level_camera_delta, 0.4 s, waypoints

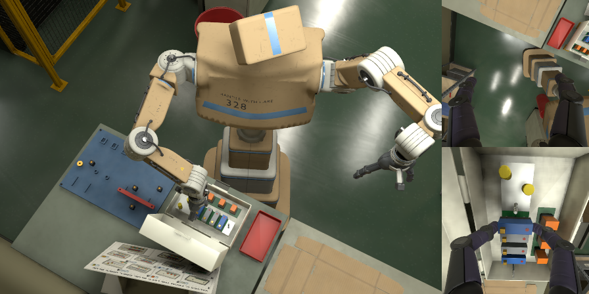R -104 1619 509, 0 100 0, 47 0 88, 49, tips 0 -33 145, 0 32 146. L 449 1201 471, 0 100 0, -100 0 8, 126, tips 0 75 146, 0 -74 147. Base. Camera 1718, -1 90 43, 100 1 0

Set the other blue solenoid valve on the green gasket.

R499508500500500500485t500526492i500462486 L500500500500500500500
